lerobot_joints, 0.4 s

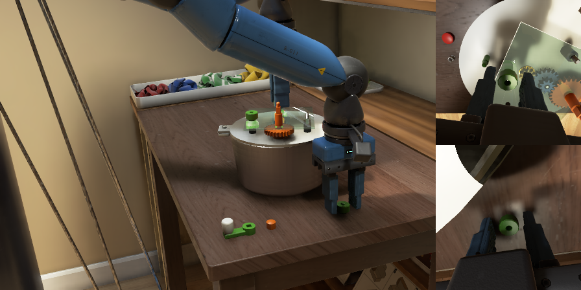R joints 4 22 39 0 -61 -95, 511 -250 19, 0 0 -100, 100 2 0, 36. L joints -36 20 71 0 -91 25, 470 -62 169, 1 0 -100, -18 -98 0, 32. Torso joints 845. Base. Camera 129 -961 447, 21 91 -36, 96 -25 -8
{"right_j1.pos": 4.5, "right_j2.pos": 22.1, "right_j3.pos": 39.4, "right_j4.pos": -0.2, "right_j5.pos": -61.3, "right_j6.pos": -95.3, "right_grip.pos": 39, "left_j1.pos": -35.5, "left_j2.pos": 20.2, "left_j3.pos": 71.3, "left_j4.pos": -0.2, "left_j5.pos": -91.2, "left_j6.pos": 25.1, "left_grip.pos": 34, "t1.pos": 845.0, "forward.pos": 0.0, "left.pos": 0.0, "turn_left.pos": 0.0}

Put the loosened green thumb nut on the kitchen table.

{"right_j1.pos": 4.5, "right_j2.pos": 22.1, "right_j3.pos": 39.4, "right_j4.pos": -0.2, "right_j5.pos": -61.3, "right_j6.pos": -95.3, "right_grip.pos": 39, "left_j1.pos": -35.3, "left_j2.pos": 20.1, "left_j3.pos": 71.3, "left_j4.pos": 0.1, "left_j5.pos": -91.1, "left_j6.pos": -29.9, "left_grip.pos": 34, "t1.pos": 845.0, "forward.pos": 0.1, "left.pos": 0.2, "turn_left.pos": 0.0}
